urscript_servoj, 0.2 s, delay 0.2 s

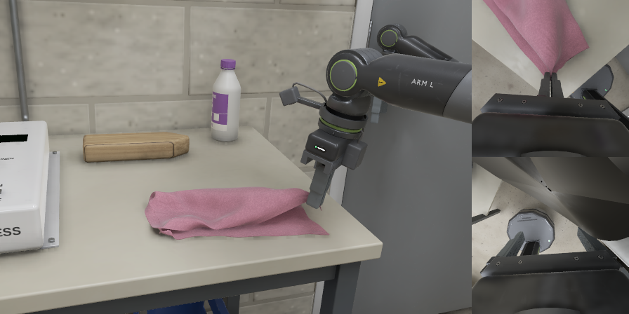R joints -8 -2 122 -2 -114 -3, 325 -234 855, 0 0 -100, 0 -100 0, 110. L joints -22 51 121 45 -79 11, 302 424 876, 17 -2 -99, -12 -99 0, 2. Torso joints 811. Camera 129 1100 1207, 40 -84 -37, -89 -44 6
servoj([-0.1363, -0.0414, 2.1294, -0.0436, -1.9971, -0.0572]) # right
rq_move(0) # right
servoj([-0.3911, 0.8830, 2.1035, 0.7874, -1.3744, 0.1931]) # left
rq_move(249) # left
set_torso([0.811])

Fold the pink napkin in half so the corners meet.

servoj([-0.4158, 0.8295, 2.0699, 0.7451, -1.3443, 0.1137]) # left
rq_move(242) # left
